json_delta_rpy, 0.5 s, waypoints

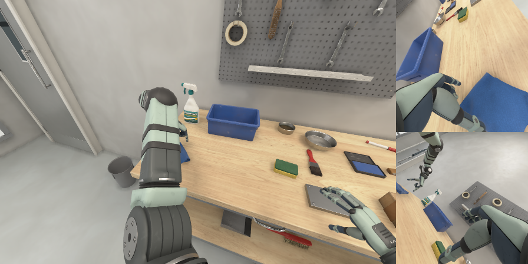R 502 109 164, 14 75 -64, 11 63 76, 81, tips 13 -10 103, 18 89 104, 3 90 105, -11 90 102. L 257 658 84, -26 -6 -96, -96 11 26, 61, tips 12 11 103, 12 -89 104, 5 -36 62, -8 -34 55. Camera 92 81 584, 35 72 -60, 90 -43 0

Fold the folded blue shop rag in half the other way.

{"right": {"position": {"x": 0.2, "y": 0.0, "z": 0.0}}, "left": {"position": {"x": -12.1, "y": -30.4, "z": -0.4}, "rotation": {"roll": 0.8, "pitch": -7.5, "yaw": -33.2}, "thumb": {"thumb_x": 0.1, "thumb_y": 0.1, "thumb_z": 0.0}, "index": {"index_x": 0.1, "index_y": -0.2, "index_z": -0.1}, "middle": {"middle_x": 0.0, "middle_y": 0.0, "middle_z": 0.1}, "ring": {"ring_x": 0.0, "ring_y": 0.3, "ring_z": -0.8}}}
